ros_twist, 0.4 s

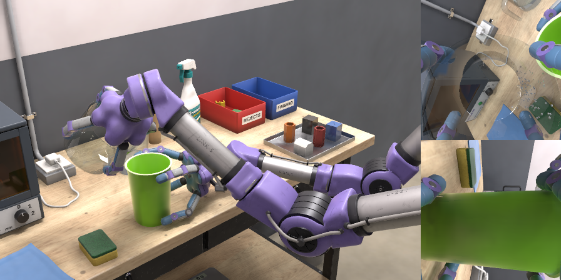R 803 -24 989, 64 77 -6, 57 -42 71, 168, tips 0 -93 179, 96 -3 179, -2 95 180, -91 2 180. L 873 72 1181, 68 -41 -61, -65 -72 -24, 147, tips 0 82 178, 74 -3 178, 2 -85 179, -83 0 179. Camera 260 1030 1709, 30 -84 -44, -94 -33 -1

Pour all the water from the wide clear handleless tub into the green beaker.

right_twist: {linear: {x: -0.055, y: -0.065, z: 0.042}, angular: {x: -0.15, y: 0.15, z: 0.00}}
right_gripper: {position: 0.195}
right_thumb: {thumb_x: 0.000, thumb_y: -0.041, thumb_z: 0.000}
right_index: {index_x: 0.040, index_y: 0.002, index_z: 0.000}
right_middle: {middle_x: -0.001, middle_y: 0.040, middle_z: 0.000}
right_ring: {ring_x: -0.045, ring_y: -0.002, ring_z: 0.000}
left_twist: {linear: {x: -0.014, y: 0.099, z: -0.011}, angular: {x: -0.14, y: 0.55, z: 0.42}}
left_gripper: {position: 0.133}
left_thumb: {thumb_x: 0.000, thumb_y: 0.000, thumb_z: 0.000}
left_index: {index_x: 0.000, index_y: 0.000, index_z: 0.000}
left_middle: {middle_x: 0.000, middle_y: 0.000, middle_z: 0.000}
left_ring: {ring_x: 0.000, ring_y: 0.000, ring_z: 0.000}
